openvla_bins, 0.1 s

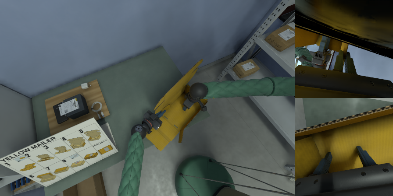R 267 46 885, 3 39 92, -70 66 -26, 70. L 99 81 849, 70 -52 48, -71 -59 39, 6. Base. Camera 1655, -3 -39 -92

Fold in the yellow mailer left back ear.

128 128 128 128 128 128 161 127 130 127 128 128 128 93 128 128 128
